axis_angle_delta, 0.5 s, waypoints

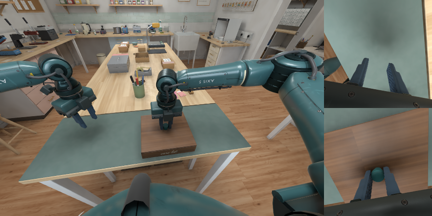R 418 -77 65, 0 0 -100, -1 -100 0, 25. L 454 224 112, -1 0 -100, 86 -50 -1, 40. Base. Camera 113 -13 437, 75 -12 -66, -16 -99 0

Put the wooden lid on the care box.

right position: -0.1 0.0 -0.3; gripper: 4.2
left position: 0.0 0.0 0.0
base: 0.0 0.0 0.0
